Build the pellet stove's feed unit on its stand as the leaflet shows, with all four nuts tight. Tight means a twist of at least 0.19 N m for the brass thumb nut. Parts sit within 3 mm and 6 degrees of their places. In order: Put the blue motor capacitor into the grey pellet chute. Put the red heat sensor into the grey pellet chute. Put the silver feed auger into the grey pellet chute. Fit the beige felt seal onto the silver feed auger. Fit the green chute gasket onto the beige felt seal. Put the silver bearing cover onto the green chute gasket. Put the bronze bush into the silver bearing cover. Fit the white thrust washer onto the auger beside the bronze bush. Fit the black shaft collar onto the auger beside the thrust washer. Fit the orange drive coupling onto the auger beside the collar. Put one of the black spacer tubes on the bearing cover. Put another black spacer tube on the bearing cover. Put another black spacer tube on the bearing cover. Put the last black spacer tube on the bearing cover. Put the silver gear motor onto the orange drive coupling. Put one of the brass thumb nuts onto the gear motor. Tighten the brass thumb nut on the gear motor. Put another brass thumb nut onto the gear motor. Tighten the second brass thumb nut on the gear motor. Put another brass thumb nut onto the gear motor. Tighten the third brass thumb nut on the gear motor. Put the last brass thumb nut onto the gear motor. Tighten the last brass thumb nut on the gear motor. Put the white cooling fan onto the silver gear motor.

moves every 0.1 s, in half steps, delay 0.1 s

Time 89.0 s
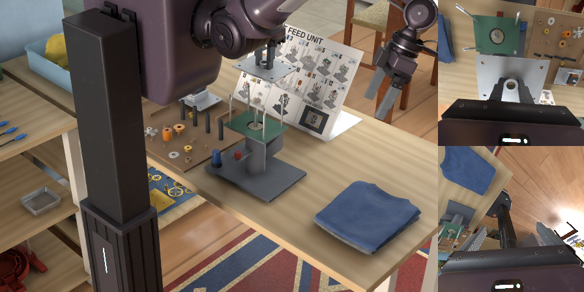C534 R582678555462592487496484401110e552580523 L533711672500600500427500569030e469614698

L469492411e523488481
L467506422e520506487
L470518435e518514491
L472524451e517516493
L475522463500498500500e515516494
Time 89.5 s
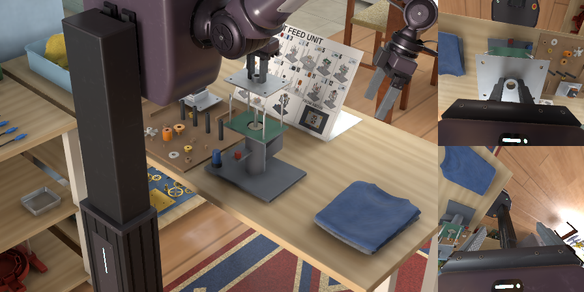C534 R582678555462592487496484401110e552580523 L526713650500600501427500568030e474615695

L479518475e512512493
L485512483e508510497
L491504492e505504496
Le502500499
hold
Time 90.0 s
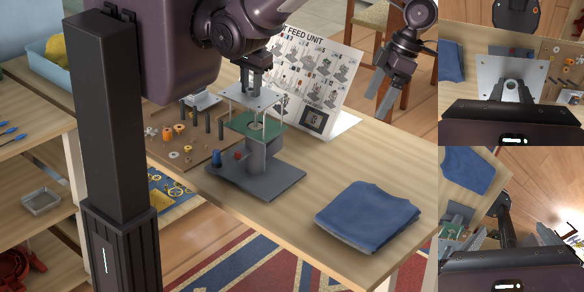C534 R582678555462592487496484401110e552580523 L523717645500600501426500568030e476617694

hold
hold
L500496503
L505496506
L506496508
L506494508
